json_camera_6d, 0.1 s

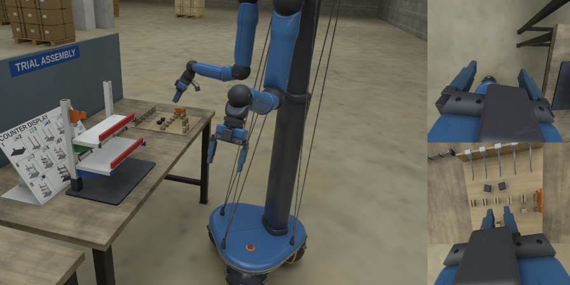R -225 -253 2027, -47 79 40, 18 -35 92, 24. L 36 69 1107, -21 97 12, -90 -24 36, 94. Base. Camera 1537, 4 -90 -42
{"right": {"position": [-0.225, -0.253, 2.027], "rotation": [-0.863, -0.505, -0.027, 0.179, -0.355, 0.918], "gripper": 0.024}, "left": {"position": [0.036, 0.069, 1.107], "rotation": [-0.375, 0.035, -0.926, -0.903, -0.242, 0.356], "gripper": 0.094}, "base": [0.000, 0.000, 0.000]}

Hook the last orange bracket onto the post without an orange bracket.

{"right": {"position": [-0.219, -0.258, 2.079], "rotation": [-0.840, -0.541, -0.030, 0.214, -0.381, 0.899], "gripper": 0.024}, "left": {"position": [0.036, 0.069, 1.107], "rotation": [-0.375, 0.035, -0.927, -0.903, -0.241, 0.356], "gripper": 0.094}, "base": [0.000, 0.000, 0.000]}
